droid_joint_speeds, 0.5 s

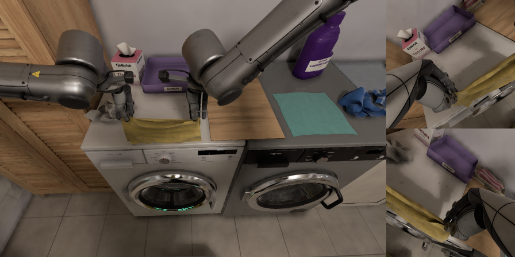R joints 123 38 -121 126 75 -47 116, 538 -5 139, -25 0 -97, 97 0 -25, 0, tips 18 48 132, 25 57 134, 7 60 134, -11 55 132. L joints 80 73 -81 136 67 -75 86, 536 206 138, -25 0 -97, -97 0 25, 0, tips 18 -47 132, 25 -61 135, 6 -60 134, -11 -56 131. Torso joints 703. Base. Head 0 49. Camera 134 1 548, 66 0 -76, 0 -100 0

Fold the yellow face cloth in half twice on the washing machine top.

[-0.05, -0.01, 0.02, 0.10, 0.03, 0.00, 0.05, 1.00, 0.000, 0.000, 0.000, 0.000, 0.000, 0.000, 0.000, 0.000, 0.000, 0.000, 0.000, 0.000, -0.06, 0.02, -0.02, 0.10, 0.06, -0.01, 0.05, 1.00, 0.000, 0.000, 0.000, 0.000, 0.000, 0.000, 0.000, 0.000, 0.000, 0.000, 0.000, 0.000, 0.000, 0.000, 0.000, 0.000, 0.00, 0.00]
